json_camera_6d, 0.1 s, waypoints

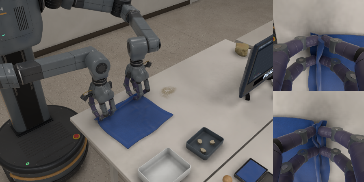R -150 105 1203, 0 79 61, -68 -45 58, 2, tips 22 -13 173, 22 8 172, -22 10 172, -22 -8 172. L 1 19 1317, 0 79 61, 68 45 -58, 1, tips 22 12 173, 22 -8 172, -22 -10 172, -22 10 172. Camera 1579, 0 -79 -61
{"right": {"position": [-0.150, 0.105, 1.203], "rotation": [-0.733, 0.414, -0.539, -0.680, -0.450, 0.579], "gripper": 0.002, "thumb": [0.022, -0.013, 0.173], "index": [0.022, 0.008, 0.172], "middle": [-0.022, 0.010, 0.172], "ring": [-0.022, -0.008, 0.172]}, "left": {"position": [0.001, 0.019, 1.317], "rotation": [0.730, -0.418, 0.541, 0.684, 0.446, -0.578], "gripper": 0.001, "thumb": [0.022, 0.012, 0.173], "index": [0.022, -0.008, 0.172], "middle": [-0.022, -0.010, 0.172], "ring": [-0.022, 0.010, 0.172]}}

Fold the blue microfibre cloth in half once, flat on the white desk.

{"right": {"position": [-0.148, 0.108, 1.203], "rotation": [-0.724, 0.423, -0.545, -0.689, -0.445, 0.571], "gripper": 0.000, "thumb": [0.022, 0.013, 0.158], "index": [0.022, -0.028, 0.150], "middle": [-0.022, -0.026, 0.149], "ring": [-0.022, 0.028, 0.149]}, "left": {"position": [0.002, 0.020, 1.316], "rotation": [0.726, -0.421, 0.543, 0.687, 0.447, -0.572], "gripper": 0.001, "thumb": [0.022, -0.013, 0.159], "index": [0.022, 0.028, 0.149], "middle": [-0.022, 0.027, 0.149], "ring": [-0.022, -0.026, 0.149]}}
